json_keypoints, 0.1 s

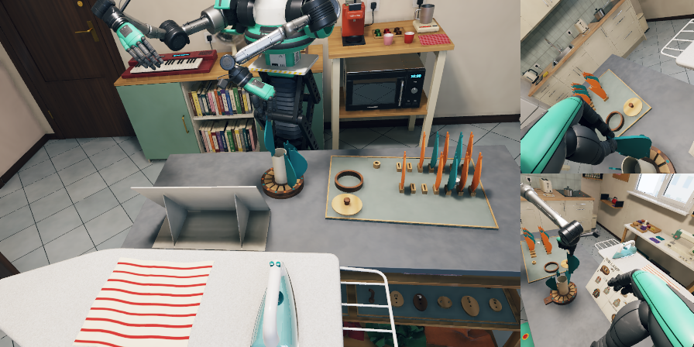R 533 -212 1339, -34 26 -90, 59 81 1, 96, tips 15 -12 123, 21 106 124, 4 106 125, -13 107 122, -28 104 102. L 506 185 1140, 0 6 -100, 12 -99 -7, 0, tips 15 -38 125, 16 -53 126, 7 -44 67, -10 -41 59, -22 -41 54. Base. Camera 1414 710 1764, -65 -42 -63, -45 88 -13
{"right": {"points": [573.6, -243.0, 1447.4, 498.7, -258.9, 1338.3, 567.2, -165.3, 1339.3], "thumb": [15.0, -12.0, 123.1], "index": [21.1, 105.7, 124.2], "middle": [4.0, 106.2, 125.3], "ring": [-12.5, 106.7, 121.6], "little": [-28.1, 104.4, 102.2]}, "left": {"points": [506.4, 177.6, 1260.0, 507.1, 175.5, 1139.6, 504.7, 195.3, 1140.9], "thumb": [14.8, -38.5, 124.5], "index": [16.3, -53.1, 126.1], "middle": [6.6, -44.5, 66.6], "ring": [-9.9, -40.6, 59.3], "little": [-21.5, -40.7, 53.7]}, "base": [0.0, 0.0, 0.000]}

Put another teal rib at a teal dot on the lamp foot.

{"right": {"points": [573.8, -243.9, 1447.1, 498.9, -259.7, 1338.0, 567.3, -166.1, 1339.1], "thumb": [14.9, -11.9, 123.1], "index": [21.1, 105.6, 124.2], "middle": [3.9, 106.2, 125.3], "ring": [-12.6, 106.7, 121.6]}, "left": {"points": [505.6, 176.9, 1250.6, 507.3, 174.3, 1130.2, 504.5, 194.3, 1131.5], "thumb": [15.9, -45.2, 122.5], "index": [17.4, -45.6, 123.5], "middle": [6.6, -44.5, 66.5], "ring": [-10.1, -40.8, 59.2], "little": [-21.1, -40.7, 53.6]}, "base": [0.1, -0.1, 0.000]}
